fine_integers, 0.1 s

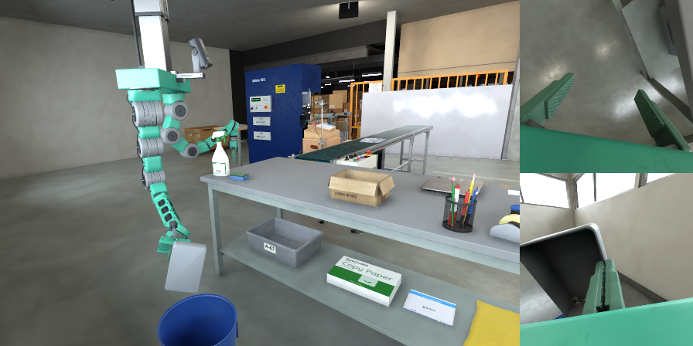R 191 -709 613, 18 -98 11, -95 -15 28, 2. L 321 495 711, 0 0 -100, 0 -100 0, 104. Base. Camera 496 -1540 1102, 0 97 -24, 100 -1 -4
19078,-70854,61271,13424,-8279,11843,179,32106,49463,71097,-31413,2,3,10400,0,0,0

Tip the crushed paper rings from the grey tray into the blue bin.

18798,-68817,60824,11774,-7220,12575,0,32128,49439,71094,-31415,1,-1,10400,1,7,0
